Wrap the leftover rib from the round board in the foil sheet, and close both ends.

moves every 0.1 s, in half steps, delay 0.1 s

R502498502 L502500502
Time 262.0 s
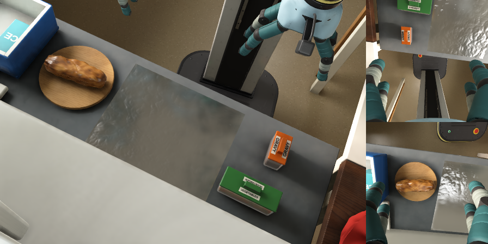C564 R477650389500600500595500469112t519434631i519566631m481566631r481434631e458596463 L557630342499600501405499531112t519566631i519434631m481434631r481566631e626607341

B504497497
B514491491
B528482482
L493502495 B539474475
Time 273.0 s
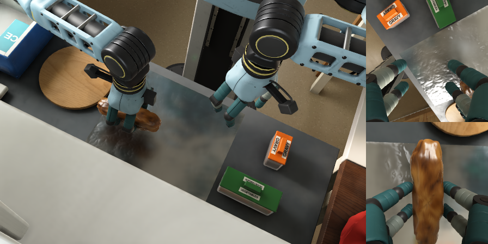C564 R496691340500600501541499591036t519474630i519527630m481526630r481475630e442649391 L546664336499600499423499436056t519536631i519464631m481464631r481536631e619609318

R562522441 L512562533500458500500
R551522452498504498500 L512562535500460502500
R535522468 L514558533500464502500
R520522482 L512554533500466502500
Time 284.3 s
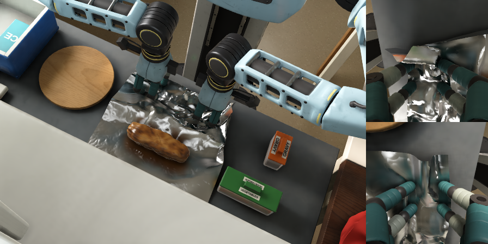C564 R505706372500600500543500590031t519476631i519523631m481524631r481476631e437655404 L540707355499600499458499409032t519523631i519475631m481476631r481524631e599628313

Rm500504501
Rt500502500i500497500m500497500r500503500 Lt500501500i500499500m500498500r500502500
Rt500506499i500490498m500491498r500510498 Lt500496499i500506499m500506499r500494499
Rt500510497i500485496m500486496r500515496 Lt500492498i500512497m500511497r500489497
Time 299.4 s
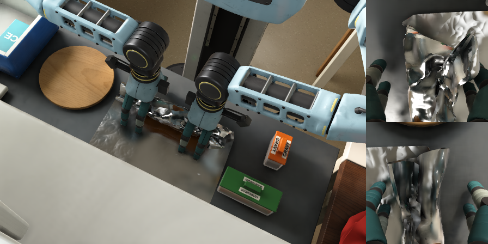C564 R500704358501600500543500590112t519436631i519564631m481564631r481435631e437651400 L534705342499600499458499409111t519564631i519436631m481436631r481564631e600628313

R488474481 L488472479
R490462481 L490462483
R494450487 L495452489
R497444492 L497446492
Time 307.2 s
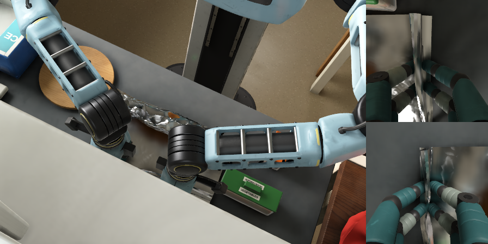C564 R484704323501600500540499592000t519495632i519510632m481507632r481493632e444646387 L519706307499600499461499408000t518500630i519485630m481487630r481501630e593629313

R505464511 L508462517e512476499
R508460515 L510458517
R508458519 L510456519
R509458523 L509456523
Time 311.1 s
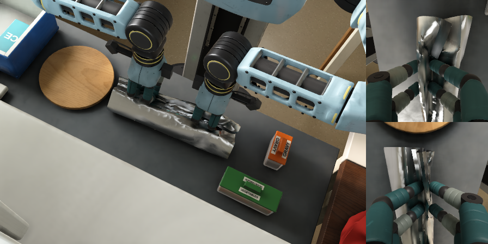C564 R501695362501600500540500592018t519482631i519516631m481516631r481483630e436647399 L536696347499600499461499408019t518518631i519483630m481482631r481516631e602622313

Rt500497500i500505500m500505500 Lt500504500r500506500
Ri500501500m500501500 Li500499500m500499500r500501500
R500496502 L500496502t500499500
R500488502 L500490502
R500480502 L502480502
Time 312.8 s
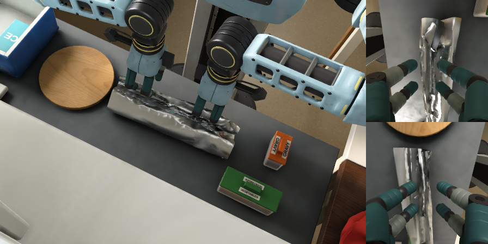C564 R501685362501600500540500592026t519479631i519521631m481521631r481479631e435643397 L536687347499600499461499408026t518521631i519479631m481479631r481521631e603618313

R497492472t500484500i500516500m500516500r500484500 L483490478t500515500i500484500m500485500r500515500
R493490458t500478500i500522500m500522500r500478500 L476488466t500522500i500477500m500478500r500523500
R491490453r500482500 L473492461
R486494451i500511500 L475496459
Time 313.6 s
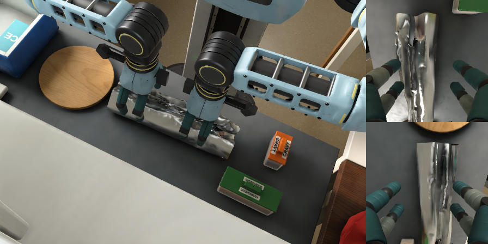C564 R498684350501600501540499592071t519456631i519544631m481543631r481457631e437641393 L530685337500600499461499408071t518543631i519456631m481457631r481544631e601618313

L494504485
hold
hold
hold
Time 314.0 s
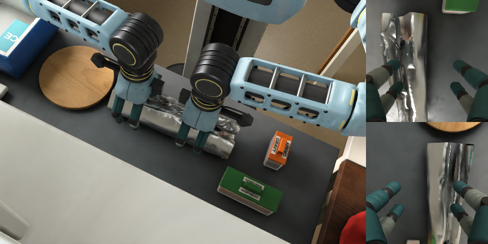C564 R496685347501600501540499592071t519456631i519544631m481544631r481456631e438641393 L529686333500600499461499408071t518544631i519456631m481456631r481544631e601619313

R502506496500498500500t500494500i500506500m500506500r500494500 L500506500500498500500t500507500i500494500m500494500r500506500
R503514492500496500500 L500514496500496500500
R505522489t500495500 L502520496t500505500
R505528493m500503500r500497500 L502524498500496500500
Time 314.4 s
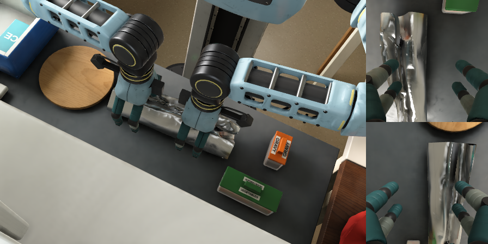C564 R496686346501600500539499592079t519452631i519548631m481547631r481453631e438642393 L528687333500600499462499408080t518549631i519452631m481453631r481548631e601619313

R504530500498498500500 L504528504
R503532506 L505530509
R506528513 L506528515
R508522521500500500500 L508522521
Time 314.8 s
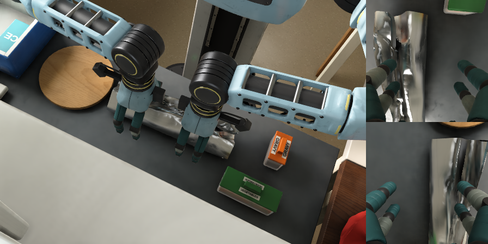C564 R497691345501600500538500593083t519450631i519549631m481550631r481450631e439643393 L529692332500600499463499407084t518550631i519450631m481451631r481550631e601621313

R511516527 L511518527
R512514531 L512516531e496502500
R514514533 L512516533
R512518531 L510518531
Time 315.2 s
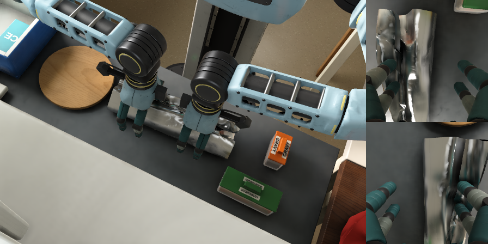C564 R498694349501600500538500593083t519450631i519549631m481550631r481450631e438645394 L530695336500600499463499407084t518550631i519450631m481451631r481550631e600623313

R509522527 L509522525
R508528521 L508526519
R506530513 L507530511
R503530508 L505530507
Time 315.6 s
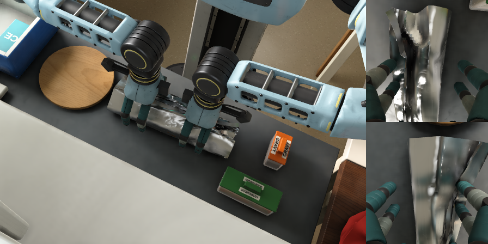C564 R500697353501600500538500593083t519450631i519549631m481550631r481450631e438648396 L531699340500600499463499407084t518550631i519450631m481451631r481550631e600624313

R500528504 L502530504
R502526502 L500526500
L500518500
hold
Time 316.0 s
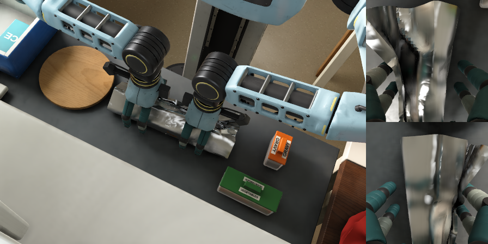C564 R500702354501600500538500593083t519450631i519550631m481550631r481450631e438650397 L532704341500600499463499407084t518550631i519450631m481451631r481550631e599626313

hold
R500500502 L500500502
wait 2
Rt500512500i500489500m500488500r500512500 L500498502t500489500i500512500m500511500r500489500
R502496502 L500496504
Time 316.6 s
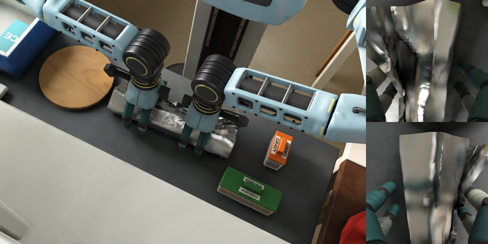C564 R500703354501600500538500593083t519450631i519550631m481550631r481450631e438650397 L532705341500600499463499407084t518550631i519450631m481451631r481550631e599627313

R502496504t500512500i500489500m500488500r500512500 L502494504t500489500i500511500m500511500r500489500
R502494504t500512500i500489500m500488500r500512500e500490500 L502494504t500489500i500511500m500511500r500489500
Rt500510500i500489500m500488500r500511500 Lt500489500i500512500m500511500r500488500
Rt500505500i500494500m500495500r500505500 L502498504t500498499i500504499m500504499r500496499
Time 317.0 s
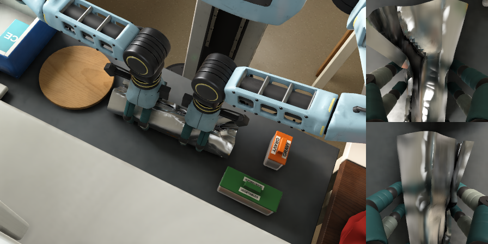C564 R501703354501600500538500593053t519467631i519536632m481535631r481464631e438649397 L532704341500600499463499407054t518534631i519464631m481464632r481536631e599626313

Rt500503500i500495500m500495500r500505500 Lt500494498i500510498m500510498r500489498
Ri500497499m500496499r500504499 Lt500492499i500512498m500512498r500488498
Rt500506499i500491498m500491498r500509498
Rt500508499i500489498m500489498r500512498 Lt500494500i500509499m500509499r500490499
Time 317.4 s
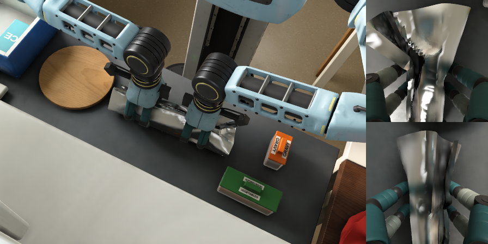C564 R501703354501600500538500593042t519472631i519530631m481530631r481469631e438649397 L532704341500600499464499407035t518526630i519475630m481474630r481528630e599626313

Ri500490498m500490498r500511498 Lm500508499
Ri500494499r500509498 Li500502500m500507499r500492499
Ri500498500m500492499r500508499 Li500500501m500506499r500493499
Ri500500501m500493499r500507499 Li500498500m500505499r500494499
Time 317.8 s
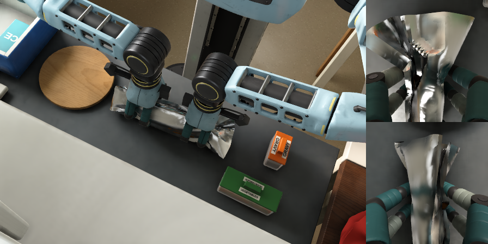C564 R501703354501600500538500593027t519478630i519522630m481528631r481471631e438649397 L532704341500600499463499407026t518522630i519480630m481473631r481527631e599626313

Rt500499500i500501500m500494499 Lt500501501i500498501m500505500
Ri500502500r500506499 Lm500504500r500495500
Rm500495500r500505500 Li500498501r500496500
Ri500502501 Li500499500
Rm500496500 Lt500505500i500494501m500499500r500501500
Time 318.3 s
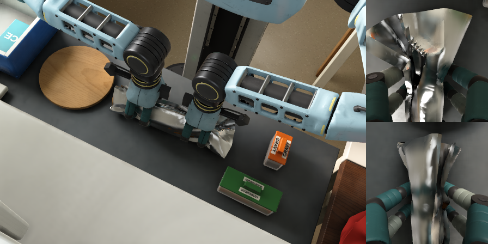C564 R501703354501600500538500593029t519478630i519523630m481528631r481471631e438649397 L532704341500600499463499407029t518523631i519478631m481473631r481527632e599626313

Rr500505499 Li500494500r500501499
Ri500501500 Lm500498500
Rt500499500r500504499 Li500498500m500499500
hold
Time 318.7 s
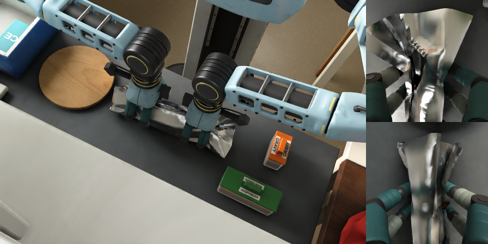C564 R501703354501600500538500593031t519478630i519525631m481528631r481471631e438649397 L532704341500600499463499407039t518528631i519473631m481472631r481528631e599626313

hold
Rt500495501i500503501m500500499r500501500
Rr500502500
Ri500502500
Rm500499500r500502499
Rt500492500i500508500m500507500r500494499 Lt500508500i500492500m500492500r500508501
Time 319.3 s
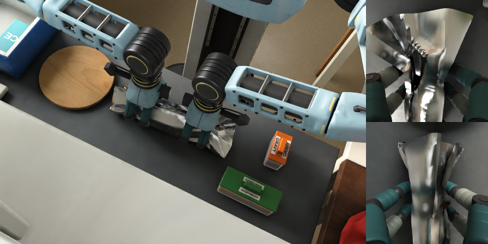C564 R501703354501600500538500593039t519472631i519528631m481529631r481471631e438649397 L532704341500600499463499407040t518528631i519472631m481472631r481528631e599626313

Rt500480500i500520500m500521500r500479499 Lt500520500i500480500m500480500r500520501
Rt500473500i500527500m500529499r500471499 Lt500526500i500473500m500473500r500526500
Rm500521500r500478500
Rt500490499r500489500 Lm500488499
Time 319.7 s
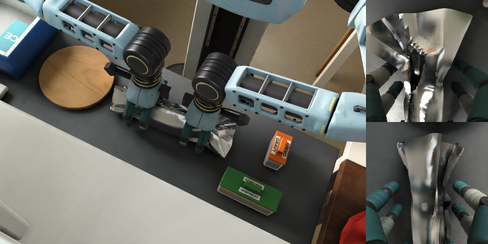C564 R501703354501600500538500593082t519450632i519548632m481550631r481450631e438649397 L532704341500600499463499407082t518550632i519452632m481451632r481548632e599626313

Rm500503500
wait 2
R500496504 L500496504
R503488510500498500500 L503488510500498500500
R505478511 L504478516
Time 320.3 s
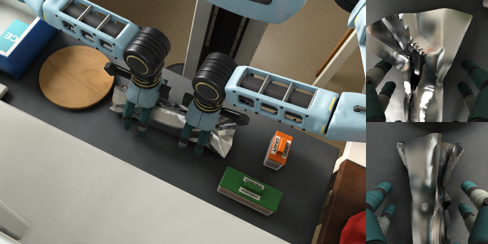C564 R501703354501600500538500593095t519444631i519555631m481556631r481444631e438649397 L532704341500600499463499407095t518556631i519444631m481444631r481555631e599626313

R505468511 L504468514
R505462507500498500500 L503462510
R504456504 L500456504
R504454500 L496454500
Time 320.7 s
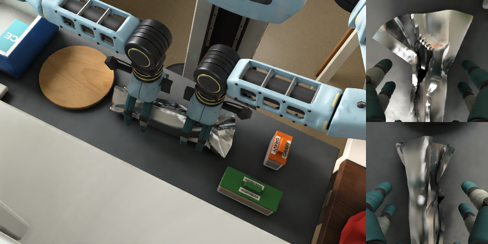C564 R501698356501600500537500593095t519444631i519556631m481556631r481444631e438648396 L532700343500600499464499407095t518556631i519444631m481444631r481555631e599624313

R504452496 L494454499
R503454494 L492456499
R501458492 L492460497
R503464492 L494466497
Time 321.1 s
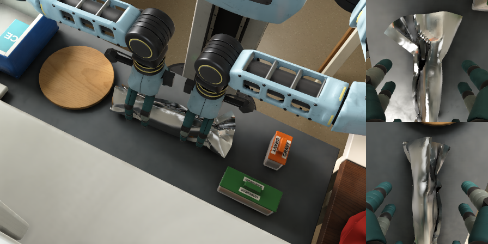C564 R502691355501600500536500593095t519444631i519556631m481556631r481444631e438645395 L532693343499600499464499407095t518556631i519444631m481444631r481555631e599621313

L498478498
R502488498
hold
hold
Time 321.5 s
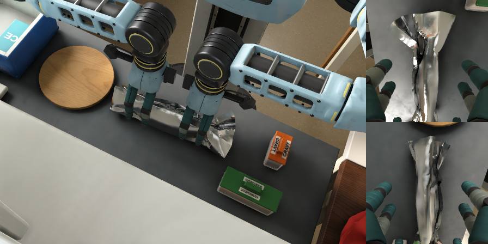C564 R502687354501600500536499593095t519444631i519556631m481556631r481444631e438643393 L531688342500600499464499407095t518556631i519444631m481444631r481555631e599619313

hold
Rt500505500i500496500m500495500r500505500 L500500500t500495500i500504500m500505500r500495500
R502502502
R502504502t500505500i500496500m500495500 L502502500t500495500i500504500m500505500r500495500
R502506502t500505500i500496500m500495500r500505500 L502504500t500495500i500504500m500505500r500495500
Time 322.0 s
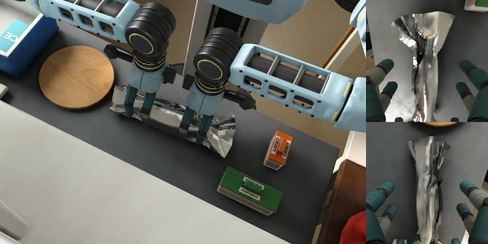C564 R502687354501600500536499593088t519448631i519553631m481553631r481447631e438643393 L531688342500600499464499407088t518551631i519447631m481448631r481552631e599619313

Rt500506500i500495500m500495500r500505500 L502506500t500495500i500504500m500505500r500495500
R500504500t500506500m500495500r500505500 Lt500495500i500504500m500505500r500495500
R500504500t500505500i500495500m500495500r500505500 L500504502t500495500i500505500m500505500r500495500
R500504500t500505500i500495500m500495500r500505500 Lt500495500i500505500m500505500r500494500
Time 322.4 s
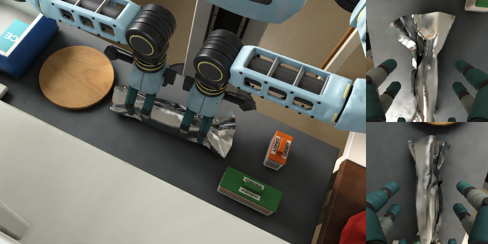C564 R502688354501600500536499593077t519455631i519548631m481547631r481452631e438643393 L531689342500600499464499407078t518545631i519451631m481453631r481546631e600620313

Rt500505500i500495500m500495500r500505500 L500502502t500495500i500505500m500505500r500495500
Rt500505500i500495500m500495500r500505500 Lt500495500i500505500m500505500r500495500
R502500502t500505500i500495500m500495500r500505500 Lt500495500i500505500m500505500r500495500
Rt500505500i500495500m500495500r500505500 Lt500495500i500505500m500505500r500495500
